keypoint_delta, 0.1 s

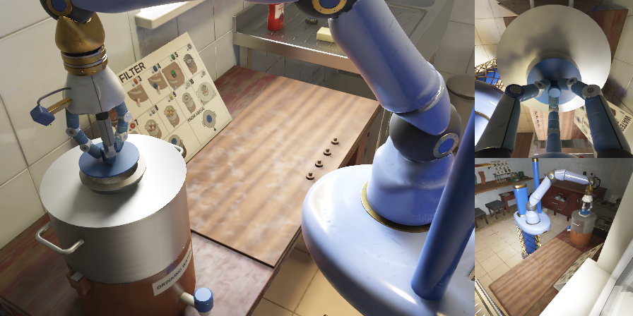R -216 447 591, 1 100 0, -45 0 89, 16, tips 0 -15 146, 14 8 147, -15 8 146. Base. Camera 805, -1 62 79, 100 1 0

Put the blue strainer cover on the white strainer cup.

R502503500492499513505499487t500509496i486494493m512494494 B500500500
